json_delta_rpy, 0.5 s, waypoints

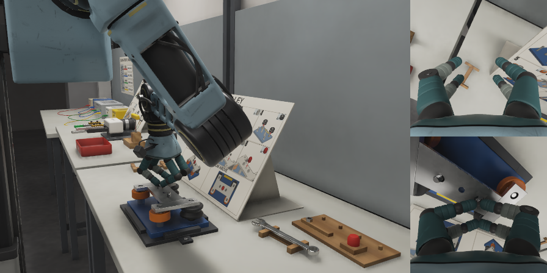R 261 73 63, 7 5 -100, -56 83 0, 3, tips 19 -10 109, 19 10 109, -19 6 107, -19 -6 107. L 397 429 225, 42 20 -88, 42 -91 0, 56, tips 19 36 131, 19 -36 131, -19 -36 131, -19 36 131. Base. Camera -11 -735 353, 42 89 -19, 90 -43 0

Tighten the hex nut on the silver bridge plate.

{"right": {"position": {"x": 3.9, "y": -7.7, "z": -1.5}, "rotation": {"roll": -0.2, "pitch": -0.5, "yaw": -23.7}, "grip": 0.00, "thumb": {"thumb_x": 0.0, "thumb_y": 2.9, "thumb_z": -2.1}, "index": {"index_x": 0.0, "index_y": -6.2, "index_z": -3.5}, "middle": {"middle_x": 0.0, "middle_y": -3.0, "middle_z": -2.0}, "ring": {"ring_x": 0.0, "ring_y": 3.0, "ring_z": -2.0}}, "left": {"position": {"x": 0.4, "y": 0.0, "z": -0.2}, "rotation": {"roll": -0.1, "pitch": 0.3, "yaw": -0.3}, "thumb": {"thumb_x": 0.0, "thumb_y": 0.4, "thumb_z": 0.0}, "index": {"index_x": 0.0, "index_y": 0.2, "index_z": 0.0}, "middle": {"middle_x": 0.0, "middle_y": 0.2, "middle_z": 0.0}, "ring": {"ring_x": 0.0, "ring_y": 0.3, "ring_z": 0.0}}, "base": {"forward": 0.3, "left": 0.1, "turn_left": -0.1}}
